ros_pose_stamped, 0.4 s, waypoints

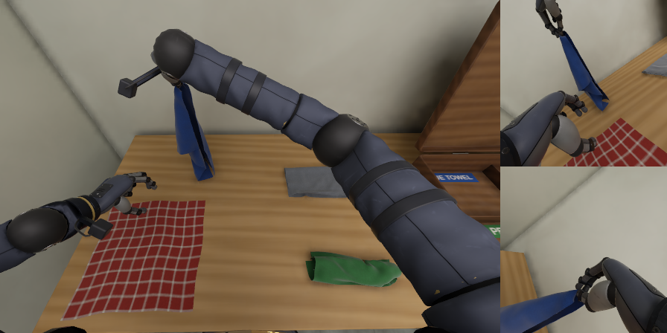R 645 194 402, 50 1 -87, 70 58 41, 0, tips 16 42 123, 24 53 125, 6 53 124, -10 43 56, -22 41 51. L 419 283 192, 29 -24 -93, -93 17 -34, 50, tips 15 -14 125, 23 -79 125, 6 -80 125, -10 -40 66, -22 -39 59. Base. Head 0 50. Camera 127 1 671, 64 0 -77, 0 -100 0
right_pose: {position: {x: 0.6454, y: 0.1941, z: 0.4017}, orientation: {x: 0.440, y: 0.860, z: 0.121, w: 0.229}}
right_gripper: {position: 0.0000}
right_thumb: {thumb_x: 0.0156, thumb_y: 0.0415, thumb_z: 0.1227}
right_index: {index_x: 0.0238, index_y: 0.0527, index_z: 0.1247}
right_middle: {middle_x: 0.0064, middle_y: 0.0526, middle_z: 0.1239}
right_ring: {ring_x: -0.0103, ring_y: 0.0426, ring_z: 0.0564}
right_little: {little_x: -0.0221, little_y: 0.0415, little_z: 0.0512}
left_pose: {position: {x: 0.4186, y: 0.2827, z: 0.1916}, orientation: {x: -0.617, y: 0.763, z: -0.190, w: 0.037}}
left_gripper: {position: 0.0503}
left_thumb: {thumb_x: 0.0151, thumb_y: -0.0142, thumb_z: 0.1246}
left_index: {index_x: 0.0234, index_y: -0.0794, index_z: 0.1253}
left_middle: {middle_x: 0.0062, middle_y: -0.0795, middle_z: 0.1251}
left_ring: {ring_x: -0.0100, ring_y: -0.0405, ring_z: 0.0663}
left_little: {little_x: -0.0216, little_y: -0.0389, little_z: 0.0592}
base: {forward: 0.0000, left: 0.0000, turn_left: 0.000}
head: {pan: 0.000, tilt: 0.872}

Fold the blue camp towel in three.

right_pose: {position: {x: 0.6456, y: 0.1927, z: 0.3991}, orientation: {x: 0.440, y: 0.860, z: 0.121, w: 0.229}}
right_thumb: {thumb_x: 0.0166, thumb_y: 0.0484, thumb_z: 0.1204}
right_index: {index_x: 0.0228, index_y: 0.0490, index_z: 0.1235}
right_middle: {middle_x: 0.0058, middle_y: 0.0503, middle_z: 0.1225}
right_ring: {ring_x: -0.0104, ring_y: 0.0427, ring_z: 0.0568}
right_little: {little_x: -0.0215, little_y: 0.0405, little_z: 0.0527}
left_pose: {position: {x: 0.4194, y: 0.2821, z: 0.1916}, orientation: {x: -0.617, y: 0.763, z: -0.190, w: 0.037}}
left_gripper: {position: 0.0502}
left_thumb: {thumb_x: 0.0152, thumb_y: -0.0141, thumb_z: 0.1251}
left_index: {index_x: 0.0234, index_y: -0.0793, index_z: 0.1258}
left_middle: {middle_x: 0.0061, middle_y: -0.0804, middle_z: 0.1254}
left_ring: {ring_x: -0.0101, ring_y: -0.0405, ring_z: 0.0667}
left_little: {little_x: -0.0214, little_y: -0.0389, little_z: 0.0592}
base: {forward: 0.0001, left: 0.0000, turn_left: 0.000}
head: {pan: 0.000, tilt: 0.875}
